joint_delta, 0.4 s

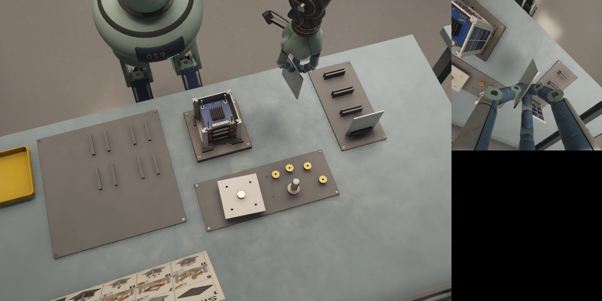R joints -37 16 101 -4 58 -59, 366 284 197, -2 1 -100, -14 99 1, 0, tips 0 -10 146, 5 4 146, -6 4 146. Torso joints 280. Base. Camera 934 -64 1136, -39 12 -91, 29 96 0

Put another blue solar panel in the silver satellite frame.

R610449509511541814501t500513493i485490489m515490490 B500500500
